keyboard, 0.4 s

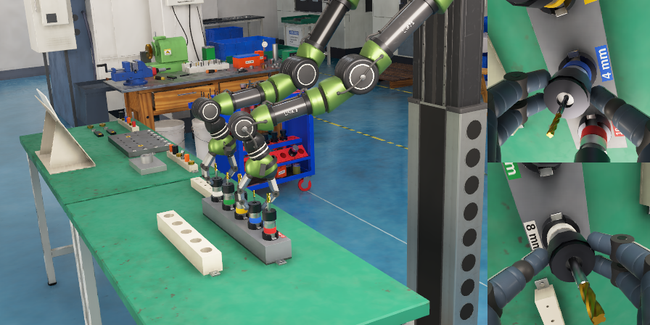R -125 656 1975, -20 98 -7, -91 -22 -35, 33, tips 0 -26 145, 12 24 146, -12 26 146. L -8 656 1732, -21 98 0, 98 21 6, 33, tips 0 26 145, 12 -24 146, -12 -25 146. Base. Camera 781, -2 29 96, 100 6 0

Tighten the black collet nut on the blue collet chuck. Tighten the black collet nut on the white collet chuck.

R> f1 s2 e48 x15 L> a1 s1 e48 x14
